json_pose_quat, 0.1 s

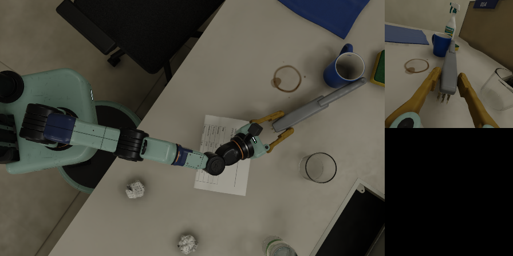R 647 -101 72, 92 30 -24, 31 -95 0, 35. Camera 397 -168 1000, 1 11 -99, 98 -19 -1
{"arm": {"position": [0.647, -0.101, 0.072], "rotation": [0.095, -0.779, -0.123, -0.608], "gripper": 0.035}}

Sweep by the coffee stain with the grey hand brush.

{"arm": {"position": [0.645, -0.070, 0.074], "rotation": [0.123, -0.773, -0.158, -0.603], "gripper": 0.000}}
